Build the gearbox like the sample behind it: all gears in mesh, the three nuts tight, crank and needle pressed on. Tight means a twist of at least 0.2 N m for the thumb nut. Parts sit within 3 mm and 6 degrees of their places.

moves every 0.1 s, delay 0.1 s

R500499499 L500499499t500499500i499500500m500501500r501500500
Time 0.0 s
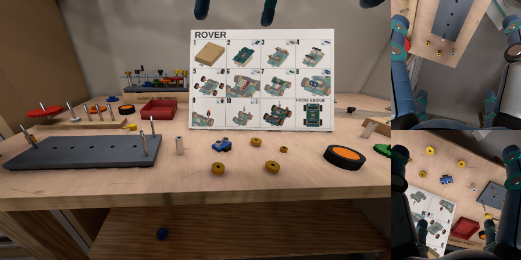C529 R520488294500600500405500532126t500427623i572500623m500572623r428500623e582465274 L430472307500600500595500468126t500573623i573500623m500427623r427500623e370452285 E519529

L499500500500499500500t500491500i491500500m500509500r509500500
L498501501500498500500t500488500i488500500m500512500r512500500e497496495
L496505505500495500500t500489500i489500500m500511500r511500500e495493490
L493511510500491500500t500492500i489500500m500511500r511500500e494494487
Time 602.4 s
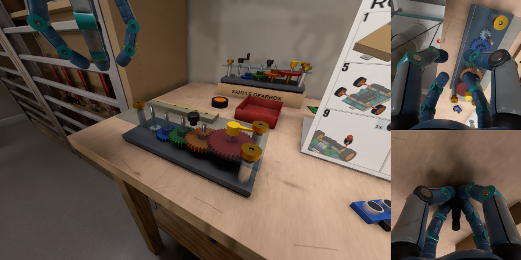C533 R703547193500600500420499560013t500490622i511500621m500516623r485500623e638469170 L472506302500600500454500589031t500522623i522500623m500478623r478500623e401452319 E526533

hold
hold
Ri481501488r525501484
hold
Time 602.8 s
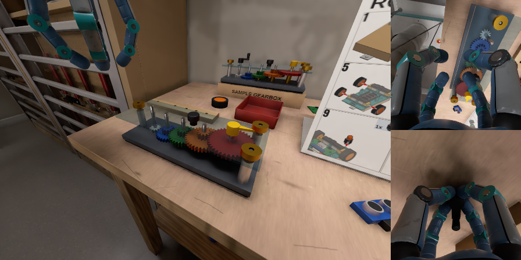C533 R703547193500600500420499560013t500490622i511500621m500516623r485500623e638469170 L472506302500600500454500589031t500522623i522500623m500478623r478500623e401452319 E526533

hold
R500497500i481501489r526501484
R499495500i481501489r526501484
R500492499i481502489r525502484
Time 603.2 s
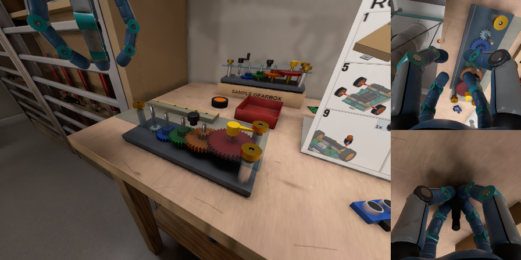C533 R703547193499600500420499560013t500490622i511500622m500516623r485500623e638469170 L472506302500600500454500589031t500522623i522500623m500478623r478500623e401452319 E526533

R500491499i481502488m499473483r525502484
R500488500i481502488m499473483r525502484
R500486500i481502488m499473483r525502484
R499483500500502500500i481502488m499473483r525502484
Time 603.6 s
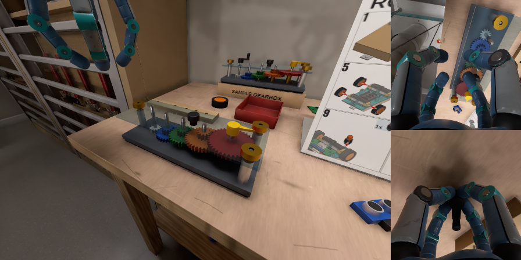C533 R703544193499600500420499560013t500490622i511500622m500516623r485500623e638467170 L472506302500600500454500589031t500522623i522500623m500478623r478500623e401452319 E526533

R496480501500503500500i481502488m499473483r525502484
R493477502500504500500i481502488m499473483r525502484
R491474503500505500500i481503489m499473483r525502484
R489473504500506500500i482503489m499473483r525503484
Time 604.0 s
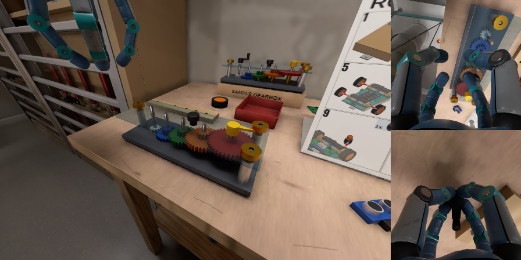C533 R701536193500600500423500563013t500490622i511500622m500516623r485500623e637462167 L472506302500600500454500589031t500522623i522500623m500478623r478500623e401452319 E526533

R487474505500507500500i482503489m499473483r525503484
R483477509500509500500i482503489m499473483r525503484
R479480512500510500500i482503489m499473483r525503484
R474485516500511500500i482503489m499473483r525503484
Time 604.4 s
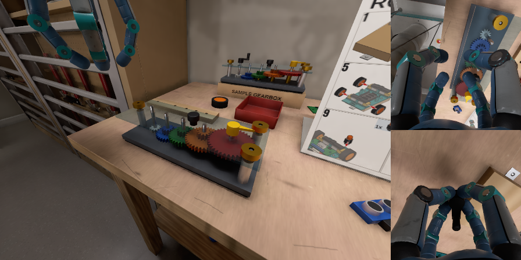C533 R695525196500600500430500572013t500490622i511500622m500516623r485500623e633453163 L472506302500600500454500589031t500522623i522500623m500478623r478500623e401452319 E526533

R469490519501513501500i482503489m499473483r525503484
R466492520501514501500i482503489m499473483r525503484
R465492520500514500500i482504489m499473483r525503484
R464493520500515500500i482504489m499473483r525504484
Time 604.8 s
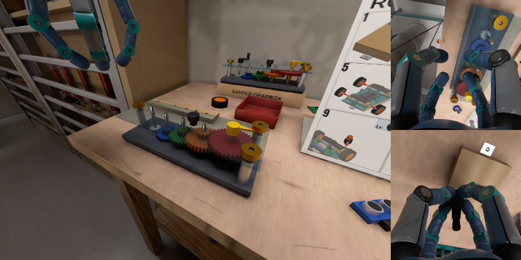C533 R682521204500600500445500583013t500490622i511500622m500516623r486500623e629446159 L472506302500600500454500589031t500522623i522500623m500478623r478500623e401452319 E526533

R464494519500515501500i482504489m499473482r525504484
R466494520500514501500i482504489m499472482r525504484
R467493521500514500500i482504489m499472482r525504483
R466494522500515500500i483504489m499472482r526504483
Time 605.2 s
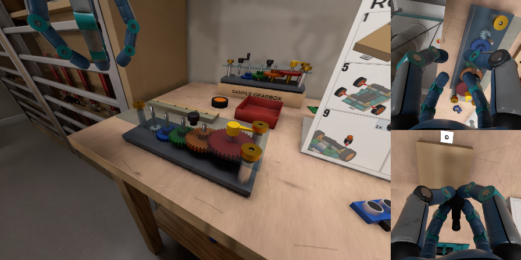C533 R667519213500600500464500593013t500490622i511500622m500516623r485500623e626441157 L472506302500600500454500589031t500522623i522500623m500478623r478500623e401452319 E526533

R464495522501515500500i483504490m499472482r526504484
R462496523501514501500i483504490m499472482r526504484
R462496524500514501500i483504490m499472482r526504484
R462498524500514501500i483504490m499472482r526504483
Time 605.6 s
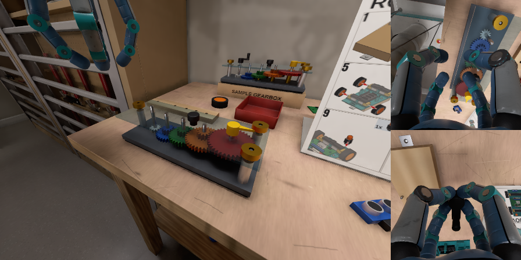C533 R651517223500600501485499599013t500490622i511500622m500516623r486500623e626441158 L472506302500600500454500589031t500522623i522500623m500478623r478500623e401452319 E526533

R463499523500514500500i483504490m499472481r526504483
R462499522500513500500i483504490m499472481r526504483
R460498522500513500500i484505490m499472481r526504483
R460497523500514501500i484505490m499472481r526504483e514520521
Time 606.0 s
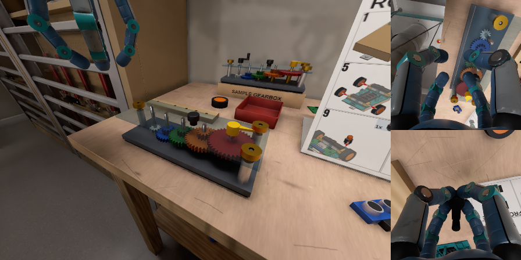C533 R635517233500600500505500600012t500490622i511500622m500516623r486500623e631447162 L472506302500600500454500589031t500522623i522500623m500478623r478500623e401452319 E526533

R465497522500513501500i484505491m499472481r526504483
R478497514500508500500i484505491m499472481r526504483
Ri484505491m499472481r526504482
R499498499501501500500i484505491m499471481r526504482
